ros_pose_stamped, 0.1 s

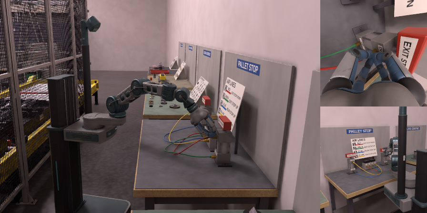R 845 -207 167, 63 0 -77, 55 -71 45, 8, tips 0 -15 157, 7 0 158, 0 12 158, -9 0 158. Base. Camera 890 -1670 670, -21 95 -24, 97 22 1
pose: {position: {x: 0.8452, y: -0.2072, z: 0.1670}, orientation: {x: 0.870, y: 0.362, z: 0.312, w: 0.127}}
gripper: {position: 0.0082}
thumb: {thumb_x: 0.0000, thumb_y: -0.0154, thumb_z: 0.1571}
index: {index_x: 0.0071, index_y: 0.0000, index_z: 0.1576}
middle: {middle_x: 0.0000, middle_y: 0.0119, middle_z: 0.1585}
ring: {ring_x: -0.0092, ring_y: 0.0000, ring_z: 0.1578}
base: {forward: 0.0000, left: 0.0000, turn_left: 0.000}

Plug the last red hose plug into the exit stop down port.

pose: {position: {x: 0.8462, y: -0.2080, z: 0.1669}, orientation: {x: 0.870, y: 0.361, z: 0.310, w: 0.127}}
gripper: {position: 0.0093}
thumb: {thumb_x: 0.0000, thumb_y: -0.0194, thumb_z: 0.1571}
index: {index_x: 0.0161, index_y: 0.0000, index_z: 0.1566}
middle: {middle_x: 0.0000, middle_y: 0.0169, middle_z: 0.1565}
ring: {ring_x: -0.0162, ring_y: 0.0000, ring_z: 0.1568}
base: {forward: -0.0001, left: 0.0000, turn_left: 0.000}
